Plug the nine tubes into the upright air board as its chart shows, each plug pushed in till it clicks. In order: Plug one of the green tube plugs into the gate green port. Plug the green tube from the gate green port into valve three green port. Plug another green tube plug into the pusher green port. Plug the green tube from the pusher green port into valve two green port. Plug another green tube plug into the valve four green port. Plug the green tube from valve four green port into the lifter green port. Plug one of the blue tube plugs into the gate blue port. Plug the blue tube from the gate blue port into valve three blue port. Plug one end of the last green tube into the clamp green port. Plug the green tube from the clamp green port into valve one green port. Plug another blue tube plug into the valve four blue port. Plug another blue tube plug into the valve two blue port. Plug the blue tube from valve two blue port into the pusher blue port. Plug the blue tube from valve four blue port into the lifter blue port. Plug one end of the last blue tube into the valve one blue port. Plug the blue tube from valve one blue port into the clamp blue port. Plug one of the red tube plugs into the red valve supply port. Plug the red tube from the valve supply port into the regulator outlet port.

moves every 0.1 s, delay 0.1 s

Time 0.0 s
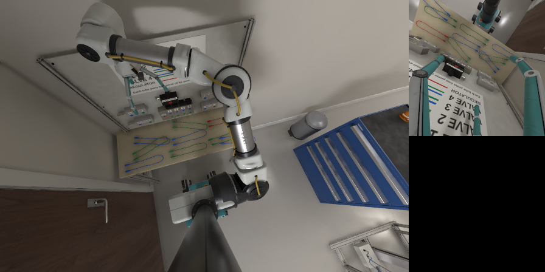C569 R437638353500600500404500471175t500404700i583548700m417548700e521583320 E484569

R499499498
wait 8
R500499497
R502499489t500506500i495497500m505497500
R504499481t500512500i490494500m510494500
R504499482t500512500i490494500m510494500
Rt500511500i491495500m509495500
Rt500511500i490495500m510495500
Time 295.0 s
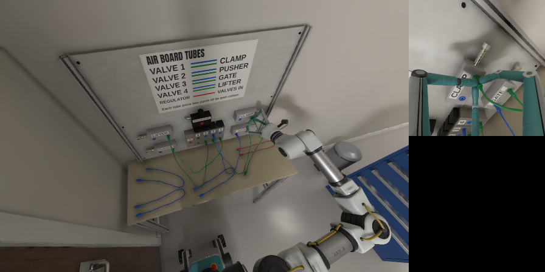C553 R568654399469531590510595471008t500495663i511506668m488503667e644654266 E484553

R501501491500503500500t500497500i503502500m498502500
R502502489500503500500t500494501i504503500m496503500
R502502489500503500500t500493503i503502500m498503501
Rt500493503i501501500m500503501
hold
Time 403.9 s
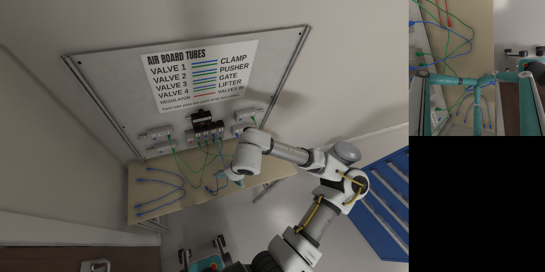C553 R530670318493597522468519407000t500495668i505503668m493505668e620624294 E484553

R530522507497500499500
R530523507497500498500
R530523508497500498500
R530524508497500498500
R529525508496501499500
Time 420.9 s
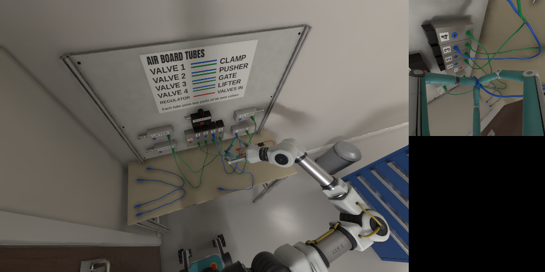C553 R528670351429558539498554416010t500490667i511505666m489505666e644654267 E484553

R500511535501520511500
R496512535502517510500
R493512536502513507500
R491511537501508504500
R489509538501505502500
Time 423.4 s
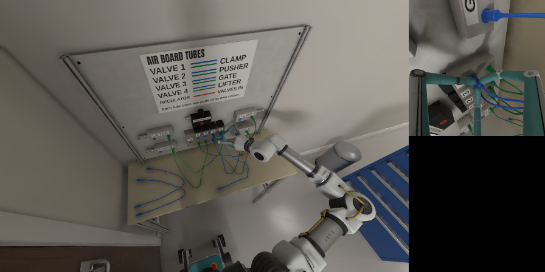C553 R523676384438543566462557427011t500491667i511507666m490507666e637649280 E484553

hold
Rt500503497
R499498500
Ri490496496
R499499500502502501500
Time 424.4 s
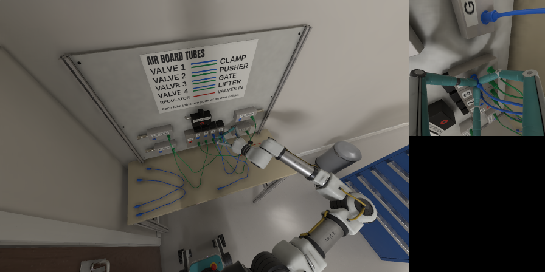C553 R524676385444534576453563438008t500494663i511505666m489506666e638650280 E484553

R498496502510511503500
R499495502507507502500
Rt500500501
R500497502
hold
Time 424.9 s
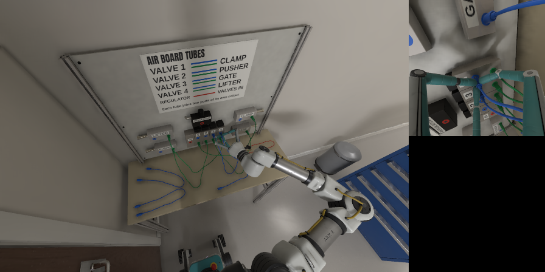C553 R524674386452523584445567450008t500493664i511505666m489505666e637650281 E484553

Rm510497496
Ri492498497m508498497
Ri497499499m503499499
R499499500t500499500i501500500m499500500
R499499499t500498500i501500500m499500500
R499500497t500497500i502501500m498501500
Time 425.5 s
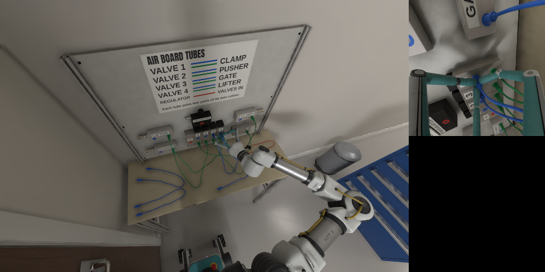C553 R524674386452523585445567451008t500493664i511506666m489505666e637650281 E484553

R499500493501500501500t500497500m498502500
R500501490t500497500i503502500m497502500
R500501489501499500500m499501500
R501501490t500497500
R500501492t500496502i500501501m500500501
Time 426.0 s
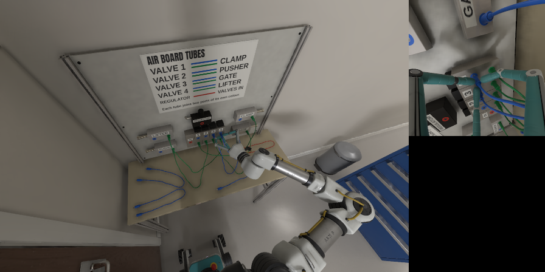C553 R525675384452522585445567451017t500489664i515507666m486507666e638651280 E484553

Rt500496502m500501501
Rt500497502m499501501
Rt500498501
hold
Rt500499501
Rt500504501i496498501m504498501
Ri496498500m504498500
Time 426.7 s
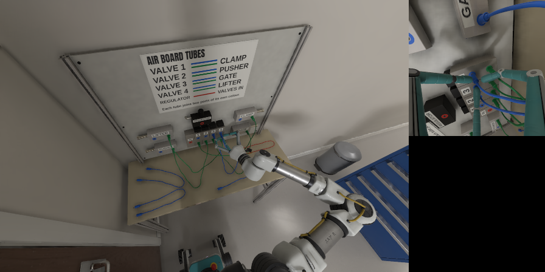C553 R525676382451522585445567451021t500483667i515508667m485508667e639651278 E484553

R499498498500501501500t500505500i496498500m504498500
Rt500505500i495498500m505497500
Rt500505500i496498500
R499499500t500505500i496498500m504498500
R499498501t500500499i500499500m505498500
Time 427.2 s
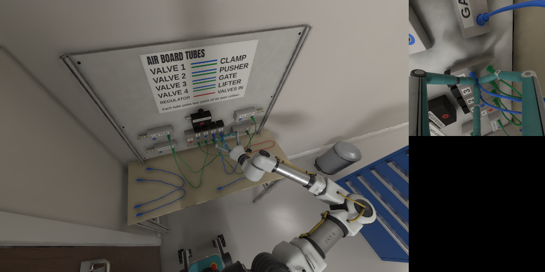C553 R525675382452522585444567451006t500491668i509505668m492504668e638651279 E484553

R499497503t500503498i497498498m503498498
R499496505t500508495i490494494m509494494
R499496507t500513492i484491489m514491489
R498497508t500514492i482490489m516490489
R497498509t500513492
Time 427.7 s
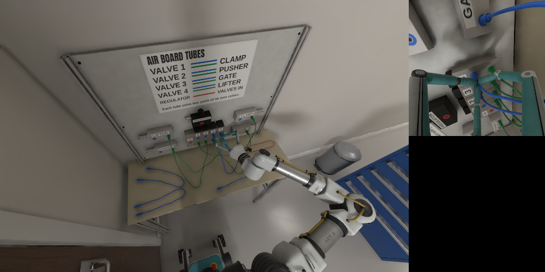C553 R525675383452522585444567451004t500493666i508505666m494505666e638651279 E484553

R497498509
R496499510
R496499509
hold
hold
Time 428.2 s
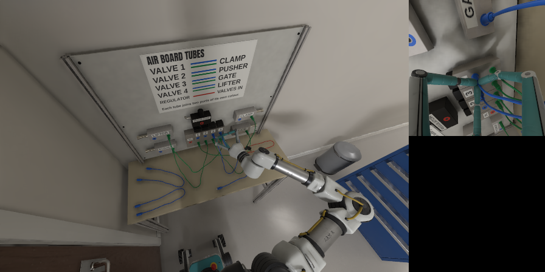C553 R524674385452522585444567451004t500494665i508506666m493505666e637651281 E484553

hold
R498499505t500510494i485490491m514491491
R499499503t500502498i494495496m505496496
R500499501t500492501i504501500m495502500
R500499498t500488503i507503502m491504502
R501498495t500487504i509505503m490505503
R502498491t500494502i506503502
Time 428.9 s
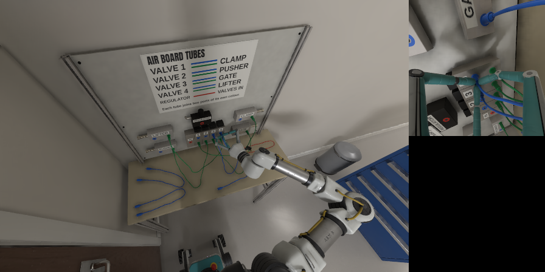C553 R525674385452522585444567451012t500487666i511506666m490506666e638651280 E484553

R503498486t500499500i502501500m498501500
R504498482500499499500
R505497479499499496500i499500500m501500500
R505494479497498493500
R504492479495497488500
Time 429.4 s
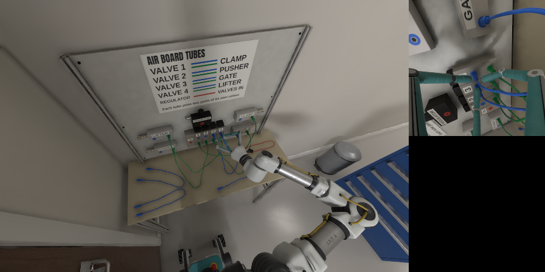C553 R527674379452523585445567451025t500481668i516509667m484509667e640652276 E484553

R504489481494496483500
R503488482494495480500
R502487482494495478500
R501488481495495477500
R502488481496495477500
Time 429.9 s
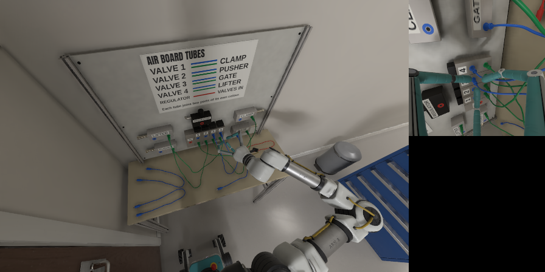C553 R529672372455539580464574443024t500482668i516509668m484509667e641651274 E484553

R502488481498495477500
R502488481499495477500
R502488481501496477500
R502489481502496477500
R502490479503496478500e493481505
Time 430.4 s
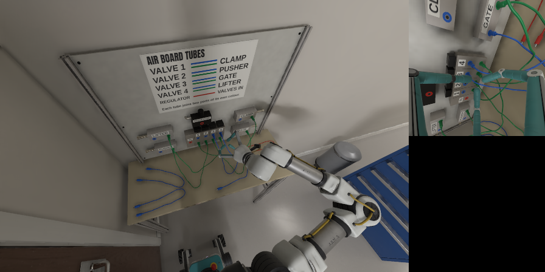C553 R531669364465555576493580440024t500482668i516509668m484509668e637646279 E484553

R499492476503495481500
R491495472502493486500
R480501470500491490500
R464508472498487494500
R450512475496483496500
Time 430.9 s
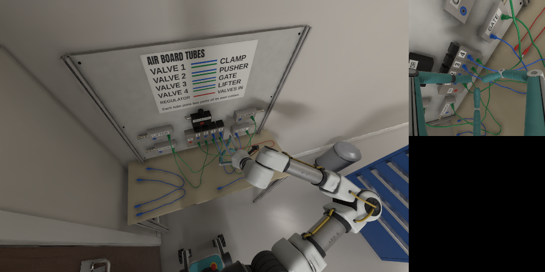C553 R530667355473559576518581444024t500482668i516509668m484509668e634639282 E484553

R442516477495481497500e480487523
R439517479495480497500
R438517479495480497500
R438518478495479497500
R438518479495479497500e468492529
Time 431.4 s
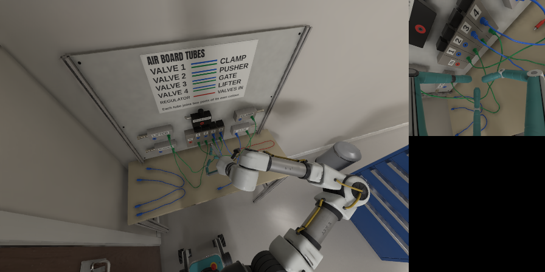C553 R507674345459565563537576446024t500482668i516509668m484509668e625633293 E484553

R438518479495479497500e466493529
R438517478496479497500e460495530
R438517477496479497500e457498530
R438517475496479496500e457498529
R439517472497479496500
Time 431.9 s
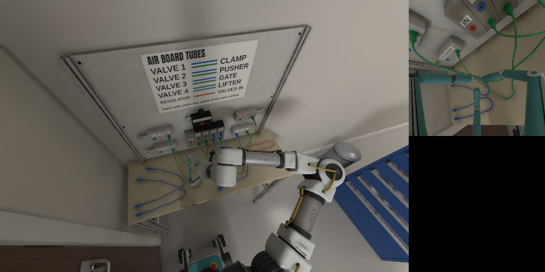C553 R481682335446572545555570455024t500482668i516509668m484509667e608628306 E484553

R440516469497479496500
R441516469498480496500
R440517474497480496500e447506523
R440518482498481495500
R438518495498481495500
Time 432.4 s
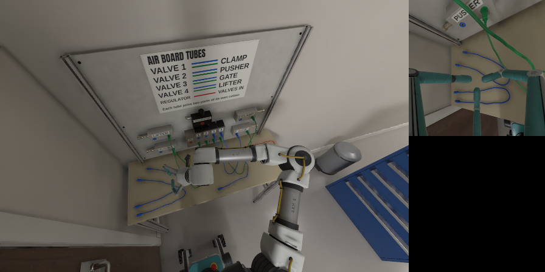C553 R457689322441577525571564470024t500482668i516509668m484509667e586628317 E484553

R438520506499482496500
R437520515499482496500
R436521519499483496500
R436521520500483496500
R439521519500484497500
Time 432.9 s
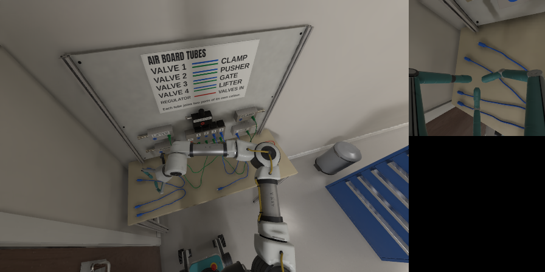C553 R432698323443582507581557489024t500482668i516509668m484509667e561635324 E484553

R456514513500488498500
R476507507
hold
hold
R500499499501500501500
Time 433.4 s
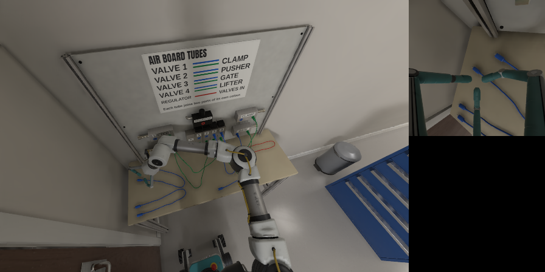C553 R416704327446584498584554501024t500482668i516509668m484509667e544644324 E484553

hold
hold
R491512499
R483524499501501500500
R477533499
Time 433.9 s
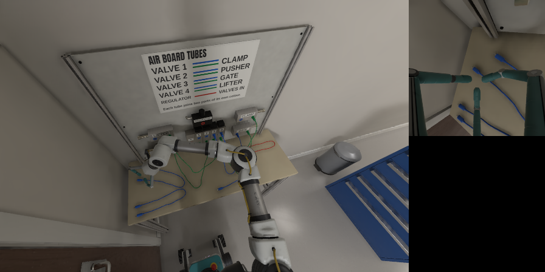C553 R415704328445584499584555501024t500482668i516509668m484509668e544644325 E484553

R478533498
R482527499
R486521498e485510498
R489515499
R492510499
